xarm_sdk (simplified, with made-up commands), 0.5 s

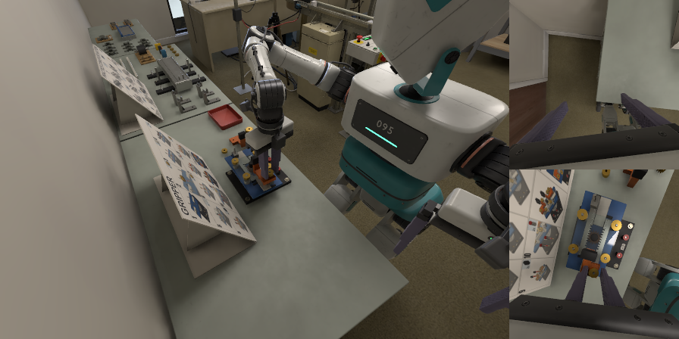R 408 -148 109, 0 0 -100, -99 -12 0, 30. L 346 293 207, 0 0 -100, 23 -97 0, 128. Base. Camera 684 266 651, -32 -60 -73, -85 52 -5
right.set_servo_cartesian([407.9, -148.3, 109.1, -179.9, -0.1, -83.1])
right.set_gripper_position(198)
left.set_servo_cartesian([345.6, 292.7, 207.1, -180.0, -0.2, 13.2])
left.set_gripper_position(850)
base.move(0.0, 0.0, 0.0)

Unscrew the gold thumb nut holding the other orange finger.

right.set_servo_cartesian([408.0, -148.0, 108.9, -179.7, -0.1, -83.0])
right.set_gripper_position(0)
left.set_servo_cartesian([345.6, 292.8, 207.1, -180.0, -0.2, 13.3])
base.move(-0.1, 0.0, 0.0)
